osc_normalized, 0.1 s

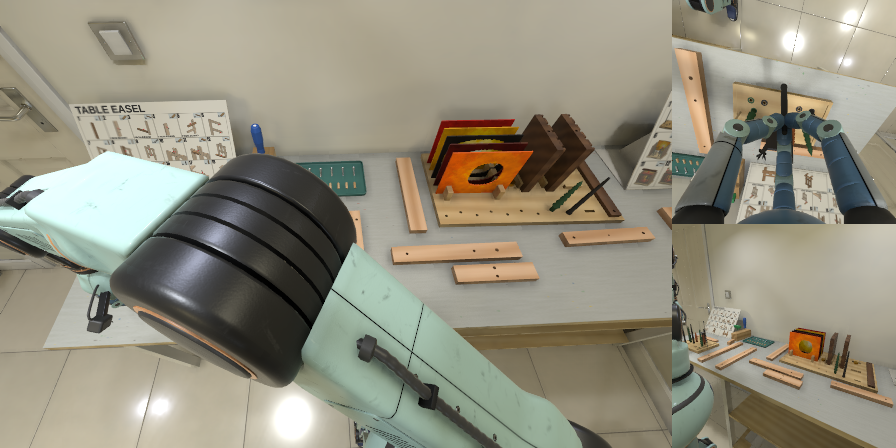R 213 571 213, 0 -1 -100, 23 97 -1, 1, tips 0 -8 145, 7 4 146, -7 5 146. Base. Camera 40 213 742, 54 3 -84, 5 -100 0

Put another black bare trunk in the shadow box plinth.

[0.063, 0.081, -0.020, 0.000, 0.000, 0.000, 0.94, 0.000, 0.000, 0.000, 0.000, 0.000, 0.000, 0.000, 0.000, 0.000, 0.000, 0.000, 0.000]
